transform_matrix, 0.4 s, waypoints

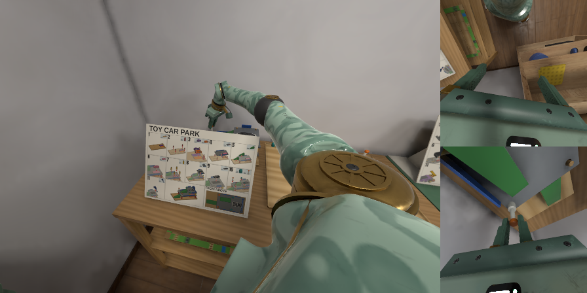R 595 -613 131, 32 2 -95, -2 100 2, 19. L 387 138 263, -1 -1 -100, -1 100 -1, 110. Base. Head -54 39. Camera 142 -70 544, 46 -63 -62, -81 -59 0
right matrix: -0.946 -0.018 0.323 0.595 -0.012 1.000 0.023 -0.613 -0.324 0.018 -0.946 0.131; gripper: 0.019
left matrix: -1.000 -0.009 -0.007 0.387 -0.009 1.000 -0.005 0.138 0.007 -0.005 -1.000 0.263; gripper: 0.110
base: 0.000 0.000 0.000
head: -0.941 0.672

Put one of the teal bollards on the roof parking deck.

right matrix: -0.946 -0.018 0.324 0.594 -0.011 1.000 0.023 -0.614 -0.325 0.018 -0.946 0.134; gripper: 0.031
left matrix: -1.000 0.000 0.000 0.386 0.000 1.000 0.000 0.139 0.000 0.000 -1.000 0.263
